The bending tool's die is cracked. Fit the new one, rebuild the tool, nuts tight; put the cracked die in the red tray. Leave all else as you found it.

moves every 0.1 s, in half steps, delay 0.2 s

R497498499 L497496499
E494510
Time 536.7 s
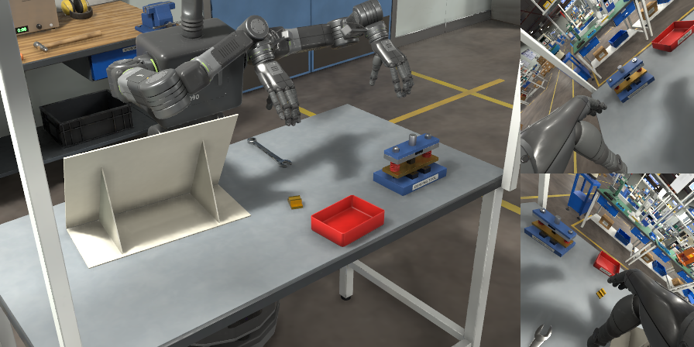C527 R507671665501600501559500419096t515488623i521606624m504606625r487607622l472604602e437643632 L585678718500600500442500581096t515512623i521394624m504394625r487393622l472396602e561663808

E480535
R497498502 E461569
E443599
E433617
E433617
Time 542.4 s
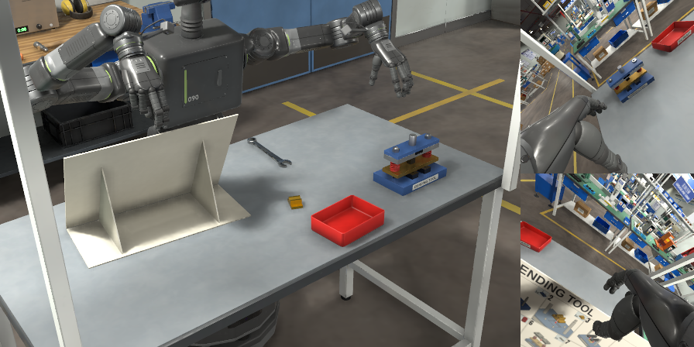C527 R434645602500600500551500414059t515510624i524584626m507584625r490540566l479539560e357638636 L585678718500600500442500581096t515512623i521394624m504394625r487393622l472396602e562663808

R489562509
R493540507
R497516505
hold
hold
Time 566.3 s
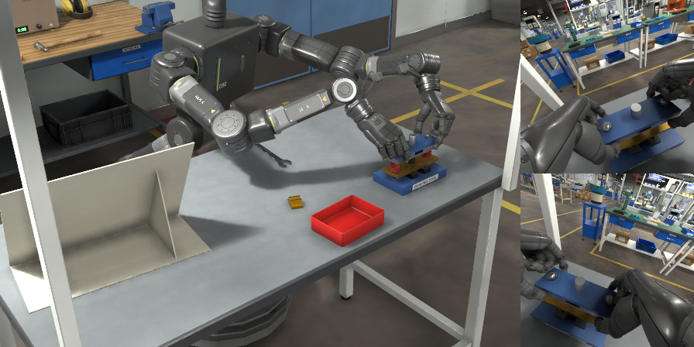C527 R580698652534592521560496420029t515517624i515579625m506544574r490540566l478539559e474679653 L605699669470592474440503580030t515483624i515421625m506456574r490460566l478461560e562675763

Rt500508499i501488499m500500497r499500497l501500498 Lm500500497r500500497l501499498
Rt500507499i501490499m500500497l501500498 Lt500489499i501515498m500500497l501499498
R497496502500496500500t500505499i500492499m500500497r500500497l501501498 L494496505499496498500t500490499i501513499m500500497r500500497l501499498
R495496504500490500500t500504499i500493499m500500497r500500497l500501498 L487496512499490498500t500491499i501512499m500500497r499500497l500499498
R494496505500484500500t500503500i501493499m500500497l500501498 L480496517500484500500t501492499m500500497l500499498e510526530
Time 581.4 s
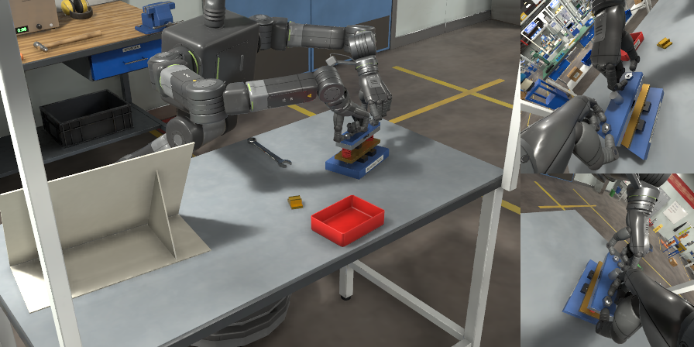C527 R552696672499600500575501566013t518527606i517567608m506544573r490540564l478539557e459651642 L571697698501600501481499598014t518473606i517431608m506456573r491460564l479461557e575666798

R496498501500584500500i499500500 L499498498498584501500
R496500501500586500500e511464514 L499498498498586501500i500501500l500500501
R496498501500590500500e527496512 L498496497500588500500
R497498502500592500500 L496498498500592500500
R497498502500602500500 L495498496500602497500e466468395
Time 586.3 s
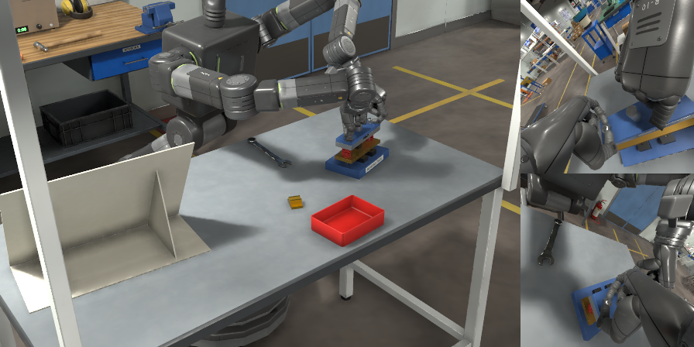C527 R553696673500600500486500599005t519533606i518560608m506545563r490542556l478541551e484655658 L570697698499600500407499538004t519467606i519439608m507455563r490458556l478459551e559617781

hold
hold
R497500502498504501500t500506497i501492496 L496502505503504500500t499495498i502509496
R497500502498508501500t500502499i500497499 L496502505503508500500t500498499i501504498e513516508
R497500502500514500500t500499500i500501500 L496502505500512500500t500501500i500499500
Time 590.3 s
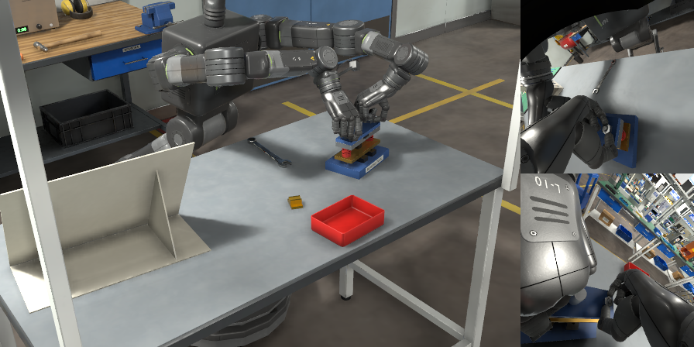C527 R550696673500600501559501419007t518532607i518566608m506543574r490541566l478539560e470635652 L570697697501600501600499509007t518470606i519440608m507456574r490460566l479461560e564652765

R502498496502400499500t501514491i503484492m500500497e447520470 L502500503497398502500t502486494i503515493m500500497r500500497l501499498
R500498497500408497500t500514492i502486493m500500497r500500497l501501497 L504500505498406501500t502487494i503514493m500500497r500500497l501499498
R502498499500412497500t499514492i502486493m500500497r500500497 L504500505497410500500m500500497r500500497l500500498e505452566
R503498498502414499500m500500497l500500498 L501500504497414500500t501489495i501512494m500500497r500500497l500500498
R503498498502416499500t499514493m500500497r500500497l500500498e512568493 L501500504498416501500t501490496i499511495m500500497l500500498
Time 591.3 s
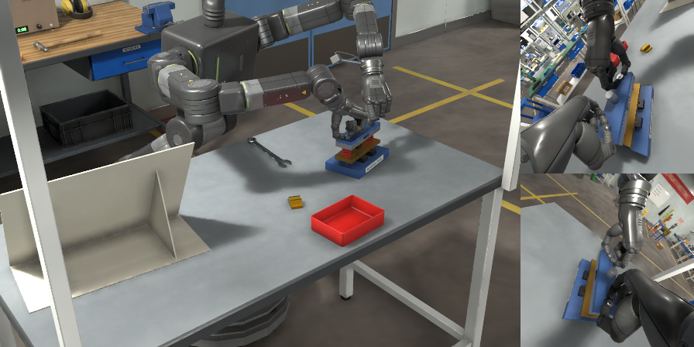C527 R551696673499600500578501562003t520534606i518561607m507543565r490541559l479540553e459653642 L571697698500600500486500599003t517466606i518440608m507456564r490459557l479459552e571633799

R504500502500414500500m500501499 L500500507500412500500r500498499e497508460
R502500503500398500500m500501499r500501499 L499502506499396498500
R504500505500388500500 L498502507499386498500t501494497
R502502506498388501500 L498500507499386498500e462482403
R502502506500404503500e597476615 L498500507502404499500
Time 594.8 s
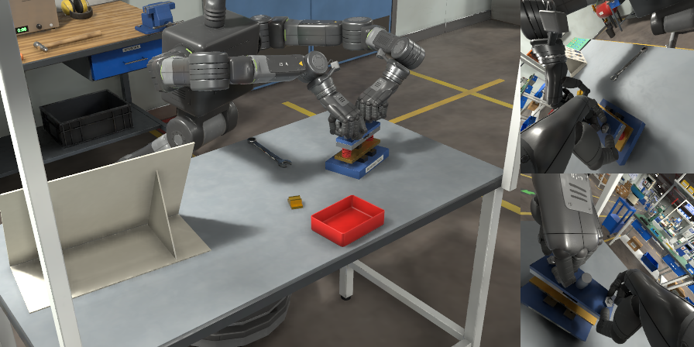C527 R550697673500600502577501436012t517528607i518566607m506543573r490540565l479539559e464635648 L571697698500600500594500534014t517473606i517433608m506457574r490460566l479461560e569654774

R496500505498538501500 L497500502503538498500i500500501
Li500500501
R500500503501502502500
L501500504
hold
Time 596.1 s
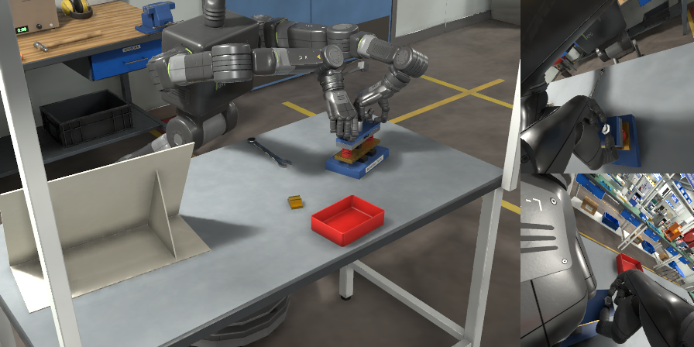C527 R550697673501600501531500405013t518527606i517567608m506543574r490540566l479539559e476634657 L570697697500600500598500478013t517473606i517434608m506457574r490460566l479461560e556653754

R500500500500416500500 L504498502499414498500i500505500
R501500502500390500500e422514443 L504498505500388500500t500498500i500499500e578496634
R500500500500384500500t500499499i500498499 L504500505498382501500t500498500i500499500
R500500497500388500500t500506497i501492497m500500498r500500498l500500498e433524458 L504500505498388501500t500497500
R500498497502400499500t501512494i502487494m500500497r500500497e447520470 L502498503497400500500t501497498i501506498m500500499r500500499l500500499
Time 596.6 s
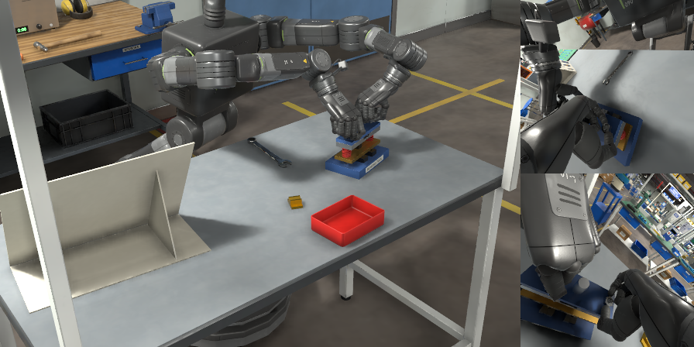C527 R550697673500600501578501438008t518532606i517566607m506543574r490540566l479539559e467635650 L571697697501600501593499536006t517467606i518437608m507457574r490460566l479461560e567652770

R502496499500408497500t501513494i502488495m500500497r500500497l501500497 L502498503497408500500t501492495i502512495m500500497r500500497l501500497
R502496499500414497500t501513494i502487495m500500497r500500497 L502498503497412500500t502487492i503517491e504450565
R501496502502416499500t501512494m500500497r500500497l501501498 L501498502497414500500t501488494i502514493m500500497r500500497l501499497
R501496502502418499500i502487494m500500497r500500497l500500498e509538496 L500496503497418500500m500500497r500500497l501500497e486426531
R501498502502422499500t500512493m500500497r500500497l500500498 L501496504497422500500i502512494m500500497r500500497l500500498
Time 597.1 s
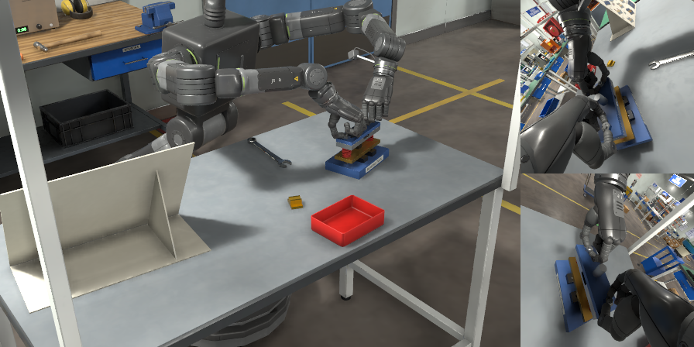C527 R551697672499600500599501517002t519535605i518561606m507544570r490540562l479540556e455641642 L571698698501600501536499593002t518466605i519440607m507456572r490460563l479461557e573645795

R502498503499424498500i503488494m500500497l500500498 L501496504498424501500t501490495i502510495m500500497r500500497l500500498
R502498503500424500500t499511493i502489494m500500497r500501498l500501498 L501496504500424500500t501491495i502510495m500500497r500499497l500500498
R502498503500424500500t499511494i502489495m500500497l500501498e554530522 L501498504500426500500t501492496i502509496m500500497l500499498e470438473
R502500503500426500500t499511494i501490495m500501498r499501499 L501498504499426498500m500500497r500499498e484474472
R502500503498424501500t499510494r499501499l500501499 L499498506500422500500t500492496i501508496m500500497l500499499e497504470
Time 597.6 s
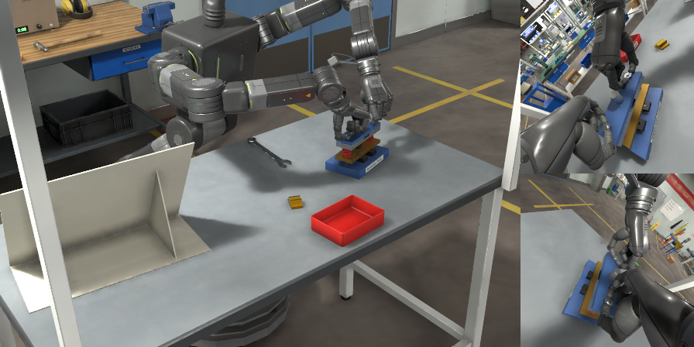C527 R552697672499600501567500575003t519534606i518561607m507544565r491541558l479540552e460651643 L571697698500600501470500595003t518466606i518440607m507456567r490459559l479461553e568626797

R502500503498408501500m500501499 L498500504500406500500m500499498r499499498l500499499
R504500505498392501500t499510495r500501499 L498500504500392500500
R502500506498386501500r500502499 L498498504499386498500t500493497i501507497m500499499r500499499l500499499e461480409
R502500506497390500500 L498498504499390498500r500499499
R499500506497426500500 L500498503500426500500
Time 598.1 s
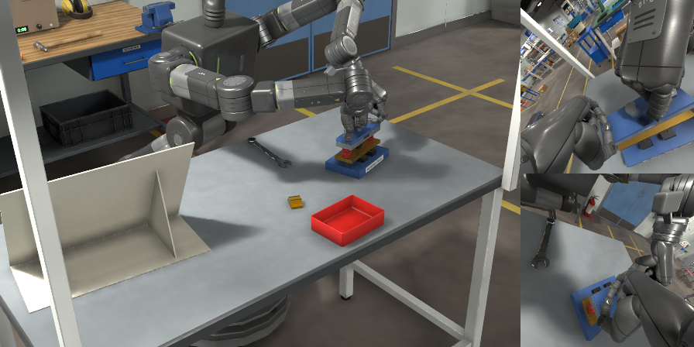C527 R553697673499600501493499600004t519534606i518561607m507545563r490542556l478542551e479655654 L571697699500600500411500545004t518466606i518440607m507455563r490458556l478459551e563622786

R499500506497468502500
L501498504500494500500
hold
hold
R499500506496504501500t499505497i501494497 L502498503501504502500t500495498i501504498
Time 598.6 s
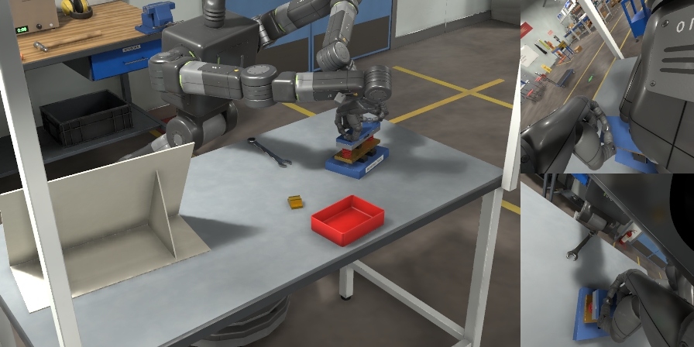C527 R553697673500600501453499588003t519534605i518561607m507545563r490543556l478542551e493654670 L571697699501600500400501503004t518467606i518440608m507455563r490457556l478458551e558621773

R499500506496508501500t500501500i500499500 L502498503501508502500t500499500i500501500
R501500504498512501500t500499500i500501500 L502500503498512501500t500501500i500499500
R502500503498520501500t500499500i500502500 L502500503498522501500t500502500i500498500
R501500502497554500500t500498501i500503500e453500441 L502502503498556501500t500502500i500498500
R497500500496590501500t499497500i499503500 L502500503501590502500t500503500i500497500
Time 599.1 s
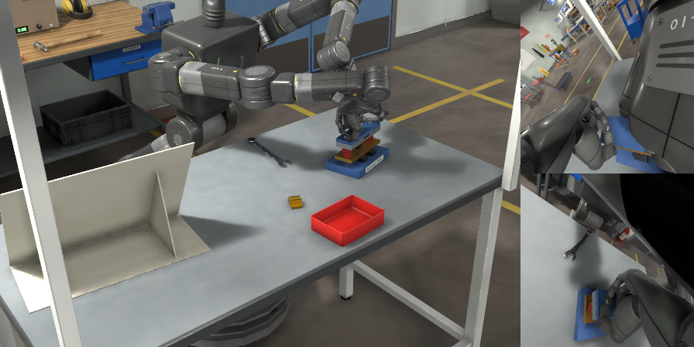C527 R553697674499600501458499591006t520532606i518562607m507545563r490543556l478542551e492654669 L571697699501600500400501509006t518468606i518439608m507455563r490457556l478458551e558621774

R493498498498608501500t499497500i499503500 L501498502501610502500t499504501i499495500m500501504r500502502l500501501
R494498499500610500500t500497500e396500418 L500498500500612500500t499504501i499495500m500502507r500502506l501502505e537536585
R497498500502600499500 L500498500498602501500t499503499i499496500m500502507r500501504l500501504
R497498500502590499500 L498498501498590501500t499502499i499497500m500500506r500500503l500501503
R497498500500582497500m500500501e435478467 L499498498497584502500t500500499i500499500m500499505r500499504l500500502
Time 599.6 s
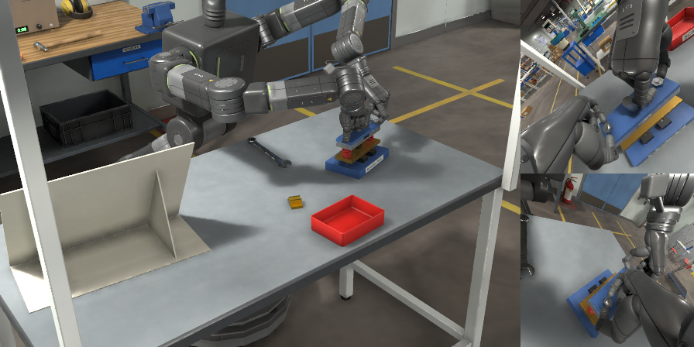C527 R553697673498600499534501594011t519528606i518566606m507545563r490543556l478542551e473655650 L572697699501600502436499577013t518474607i517433607m507457568r490459560l478460554e566625791

R502500496499582498500i499501501r500500501e447454480 L500498497496580501500t500498500
R502502499500580500500m500499503r500499503l500499502 L503498498497578500500i500502500r500501504l501501504e526584511
R498498501500578500500r500499502 L501498502498578501500l501501503
R496500501500578500500e482438506 L500500503498580501500l500500502
R496498501500580500500r500499501l500500501 L498496501498580501500i500500501
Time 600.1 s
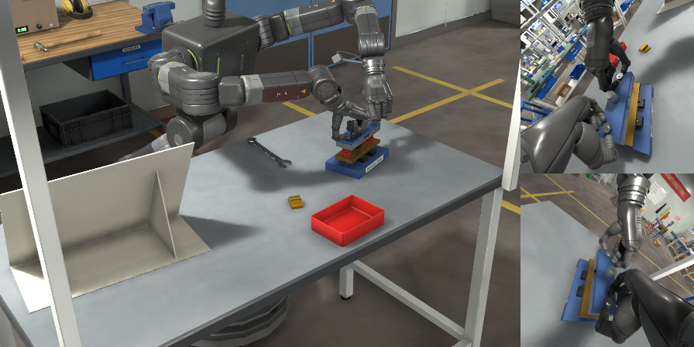C527 R552697672499600501587500549011t519528606i518565607m507544565r490543558l479541552e457647642 L572697698501600501502499600014t517473606i517433607m507456574r490460565l479461558e572638800

R494500499500582500500i500501501 L496498498500582500500
R496500501500584500500 L497498500500584500500
R496498501500586500500e532516509 L496500498499586498500e485520421
R497500502498596501500 L496500498499594498500
R497500500500606500500 L498500497502604499500
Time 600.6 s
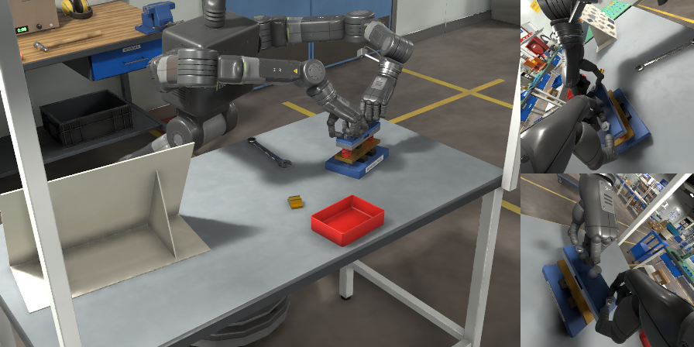C527 R551697673500600501598500481011t519528606i518565607m507544566r490542559l478541554e456632645 L571697698500600500567500575013t517472606i517433608m507456574r490460566l478461559e574653790

R497500502500610500500i499502501 L497500500502608499500
R497500502500604500500 L496500501502604499500
R496498505500590503500 L494500502502590499500e421484382
R496498505500558503500 L497498502502556499500
L500498503500524497500
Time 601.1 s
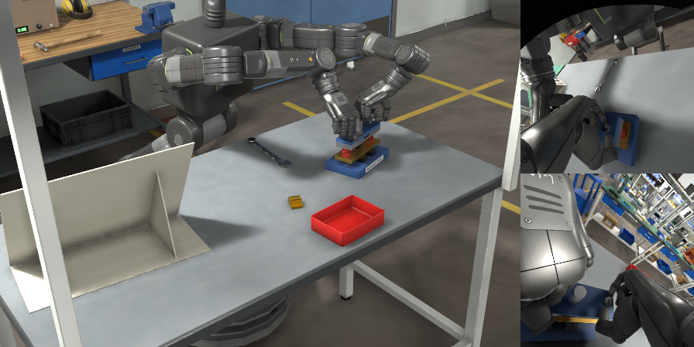C527 R550697673502600501548500412011t519528606i517566607m507544566r490542559l478541554e471633653 L571697697499600499600501496013t517472606i517434607m507456574r490460566l478461559e563655763

hold
hold
hold
Rt498505501i500496501m500500509r500499507l501498506 L497498502t500495500i500505500
R498500501500494500500 L497498502500492497500
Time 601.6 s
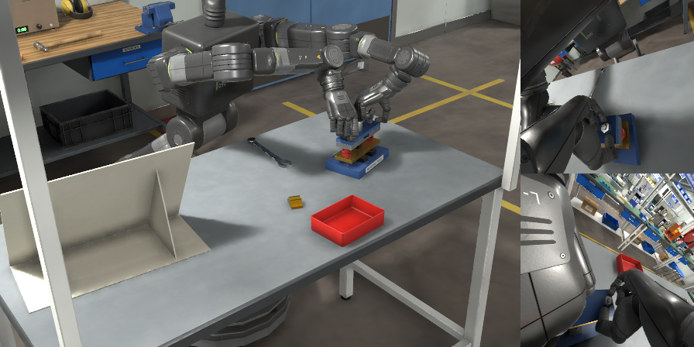C527 R550697674501600500532500405012t519528606i517567607m507544566r490542559l478541554e476633657 L571697697500600500598500479013t517472606i517433608m507456574r490460566l478461559e556653753

R500500503500456500500t499504500i500495500 L497500502500456497500i501505500
R501500502500416500500i500495500l500500501e441504455 L500498503499414498500i500500501e572498606
R500500500500390500500t500498499i500499499 L502498506498390501500i500499500
R500500500500382500500t500504497i501494497m500500498r500500498l500501498e418522444 L502498506498382501500t501498498i501505498m500500499r500500499l501500499e563494633
R500500500500390500500t501511494i502489494m500500497r500500497l500500497 L501498504498390501500t502492495i502511494m500500497r500500497l501500497
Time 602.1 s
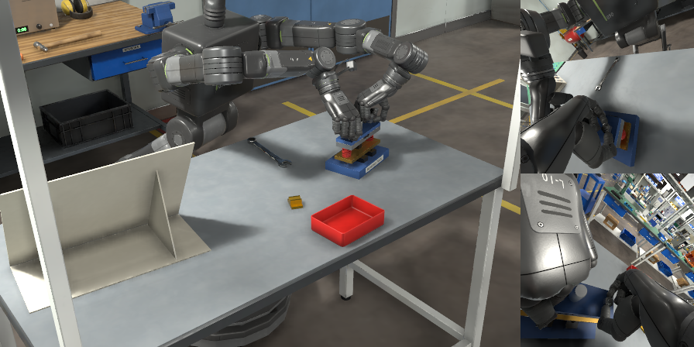C527 R550697673500600501564500423005t518532607i518562608m507544574r490541566l479539559e471634653 L571697697502600500599498517006t517468606i518438608m507456574r490460566l478461559e563652764

R500498500502398499500t502513493i503486493m500500497r500500497l501500497e447520470 L500496503496398501500t502487493i502515492e527476602
R501498502502406499500t502513494i503486493m500500497r500500497l501501497 L501496504496406501500t502488494i502513493m500500497r500500497l501500497
R501496502502412499500i502487494m500500497r500500497l501501498 L501496504496412501500t502487494i503513494m500500497r500500497e505454566
R500496503502416499500t501510496i499490496m500500497r500500497l500500498 L501494504497416500500t501490496i502511496m500500497r500500497l500500498
R500496503500420497500t501509496i498491496m500500497r500500497l500500498e509540496 L501494504498420501500t501492496i501510496m500500497r500500497l500500498e490428530
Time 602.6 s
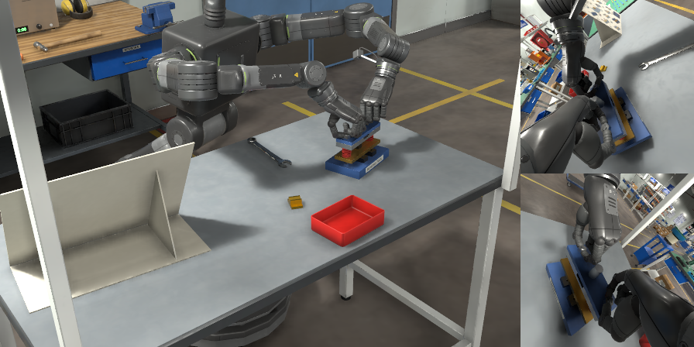C527 R551697672499600501600501502000t518536604i522557605m507544570r490541562l479540555e455639643 L571698697501600501548499587000t518464604i519442605m507456570r490460562l479461556e573648792

R501496502500422497500t501508496i501492496m500500497l500500498 L499496506500422500500t501493496i499509496m500500497r500499497l500500498
R501498502500424500500t501506496i502493496m500500497r500501497l500501498 L499496506499424498500t502494497i501508496m500500497l500499498
R501498502500426500500t500505497i501494497m500500497 L500496507499426498500t501496498i500506497m500500497r500499498l500499498
R501498502500424500500t500504498i501495498m500500497l500501499e551528521 L500498507500424500500t501497498i501505497e475448476
R500498503500424500500t499504498m500501498r499501499l500501499 L499498506500422500500t501497498i501506497m500499498r500499499l500499499e489482476
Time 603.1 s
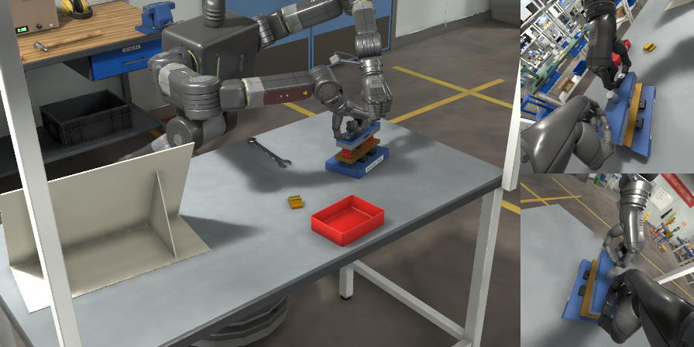C527 R552697672499600501576500565001t519535605i519559607m507544565r490541557l479540552e458649642 L571697698501600500482500598002t517465606i519441607m507456565r490459558l479460553e570630799

R501500504500418500500t499504498 L499498506499418498500i501506497e498506467
R501500504497406500500r500501499 L499498506500406497500i501507497r499499499l500499499
R501500504497392500500r500501499 L499498506502392499500t500495497i501509496r499499499
R501500504498386501500t499506497i501493496 L496498505502384499500r499499499e461482402
R499500506498392501500i501492496 L496498505500392497500t500493497i502510495
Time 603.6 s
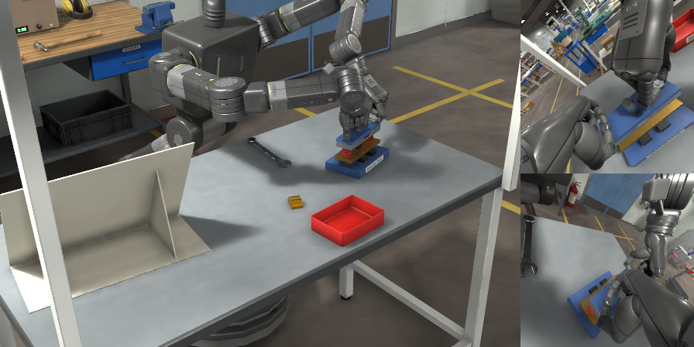C527 R553696673500600500512500599004t518533606i519560608m507545563r490542556l478542551e474654650 L571697699500600500421500561004t518466606i518439608m507455563r490458556l478459551e566624791

R499498506498430501500 L496498505500430497500r500499500
R499498506497470502500t499507497i501491496
Rt499508497 L496498505500494500500
hold
hold
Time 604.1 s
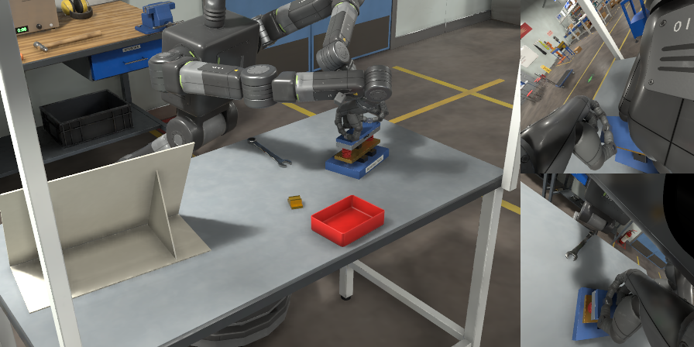C527 R553697674500600501453499588004t519533606i519560607m507545563r490543556l478542551e493654670 L570697699501600500400501504004t518467606i519440608m507455563r490457556l478458551e559622774

hold
R498498504497504500500t499504498i501495498 L498498504501504502500t500496499i501505498
R498498504497508500500t500500499i500499500 L500498503501510502500t500501500i500501500
R498500504498512501500t500499500i500501500 L500498503500514500500i500499500e499494506
R500500503497522502500t500498500i500502500 L498498504500522500500t500502500i500498500
R498500501497556502500t500498500i500502500e452500443 L500498503500554500500t500502501i500498500
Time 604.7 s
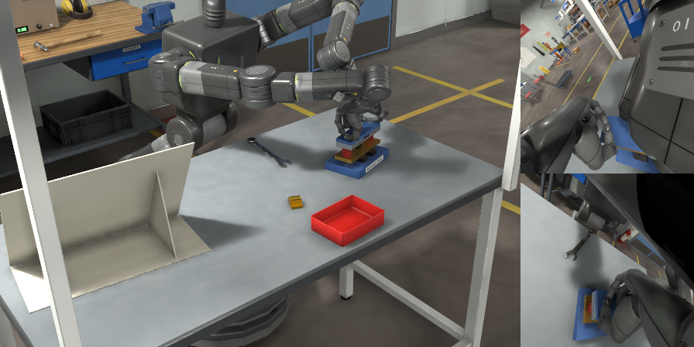C527 R553696674500600501455499589005t519532606i519560608m507545563r490543556l478542551e492654669 L571697699500600500400500507006t519468606i519439608m507455563r490457556l478458551e559622775

R497498500497590500500t499497500i499503500 L501500502500590500500t500503501i500498500
R495498496500608500500t499495501i499506500m500499504r500500503l500499503 L500498500500608500500t499503500i499496500m500501504r500502503l500501503
R496498498500610500500t499496501i499506500m500499506r500499504e397500420 L500498500500610500500m500501506r500503504e537534582
R496498498500602500500t499497500m500500506r500498507l501498506 L500498500500602500500i499497500m500500506r500502506l501502506
R496498498499590498500i499501501m500500506 L500498500498590501500i499498500m500500506l500501504
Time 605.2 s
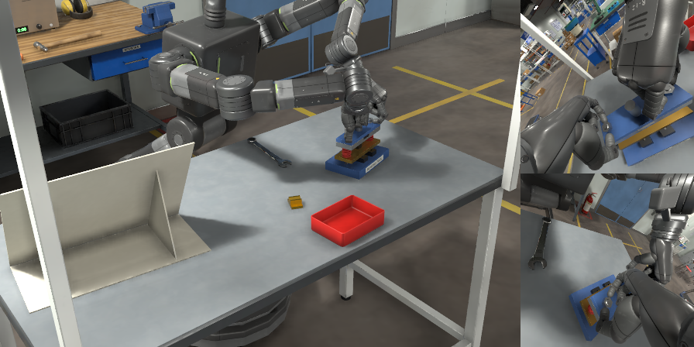C527 R553697673499600500516500599012t518527607i518566607m507544565r490542558l478541552e478655653 L571697699500600501423499564011t518472607i518435608m507456565r490458558l478459552e565624788

R496498498500584497500t500500499i500499500m499500505r500501503l500500503e435476467 L502498499498582501500t500501500i499500500m499500505l500500503
R502500496500582497500t500502500r500500502l500500502e447456480 L503498498498578501500r500500502l500500502
R502502499500580500500m500500502r500500502l500500502 L503498498498578501500m500500502r500500502e524578512
R498498501500578500500 L500498500498578501500r500500502
R496498501500578500500t500501499i500499500r500499501e483436508 L498500501500578500500r500500502l501500501
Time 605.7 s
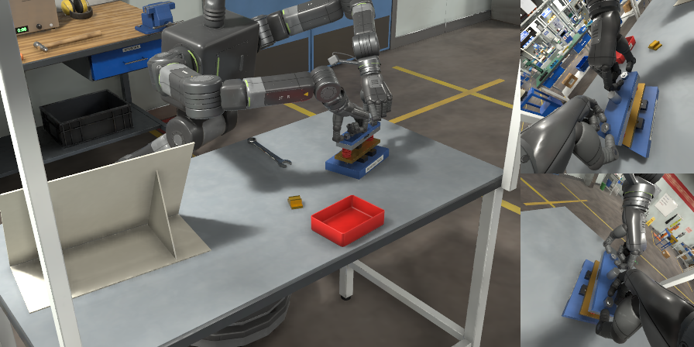C527 R552697672499600501580500560014t517526606i518566607m506544573r490541564l479540558e459649642 L571697698501600501489499599013t518473606i517433608m506456573r490460564l478460558e571634799

R494498502500578500500t500503499i500497500m500500497r500500498l500500498 L499498498499580498500
R494498502500580500500r500500497e506446518 L498498497500582500500
R495498504500584500500t500499501i499501501m500500501r500500501l500500501e518484511 L499498498500584500500
R498498501500588500500i499503501m500500502r500500502 L496498498500586500500
R497498500500596500500m500500502r500500502 L497502500500594500500
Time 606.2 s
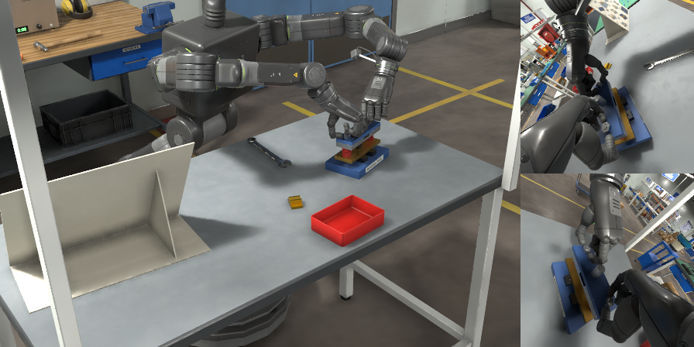C527 R551697673499600501600501496009t517529606i518564607m506544571r490541563l478539558e455634644 L571697698500600501555499584013t518473606i517433608m506456574r490460566l479461559e574650794

R497498500498604501500m500500501e565502533 L497498500502604499500e457504382
R497498502498612501500 L496498501502612499500
R496500505500614500500 L493498500500614497500
R496500505498594501500 L494500502502592499500
R496498505498552501500e542494536 L495498504502552499500e447488430
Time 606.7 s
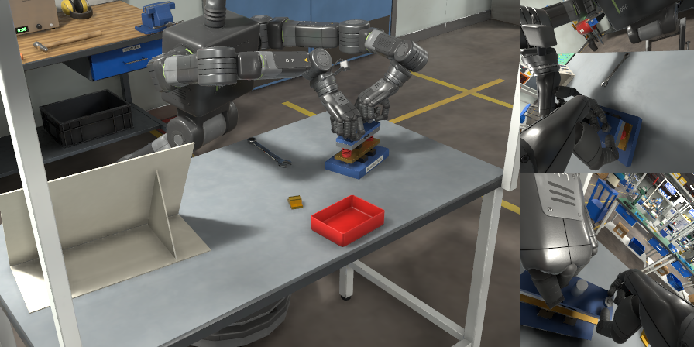C527 R550697673501600501560500420012t517527607i517567608m506544574r490541566l478539560e467633651 L571697697500600499599500511013t518473606i517433608m506456574r490460566l479461559e566654769

hold
L498498504502502496500
hold
L500498503
R500500500 L501498502
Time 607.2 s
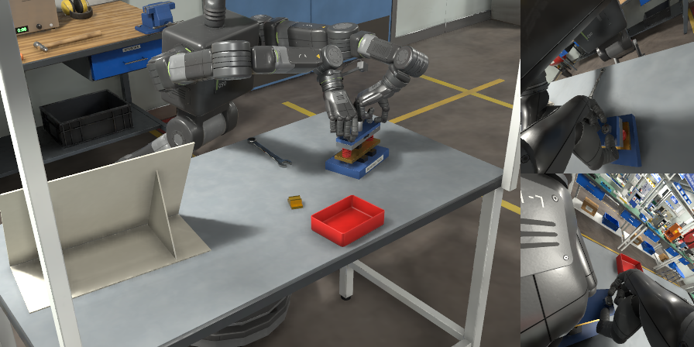C527 R550697674501600500532500405013t517527607i517567608m506544574r490541566l478539560e476632658 L570697697500600500598500479013t518473606i517434608m506456574r490460566l479461559e556652754

R503500500 L500498500
R503498500 L498498501499498498500
L498498501
hold
hold
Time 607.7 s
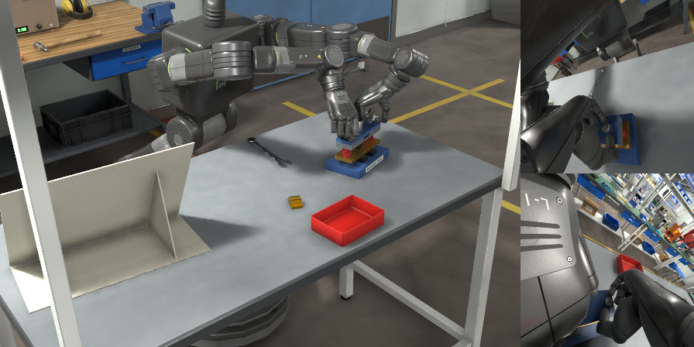C527 R551697673501600500532500405012t517527607i517567607m506544574r490541566l478539560e476632658 L570697697501600500598499480013t518473606i517433608m506456574r490460566l479461559e556652753

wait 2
R497498500t500502500i500498501 Lt500498500i501502500
R497498500501494502500t501505500i501495500 L497498502500494500500t500495500i501505500
R499498498501460502500 L500498503500460500500e535496546
R500498500500422500500t500503500i500495500 L501496504500424500500i500505500
R500498500500398500500t500498499i500499500e424514442 L503496508500396500500t500498500i499500500
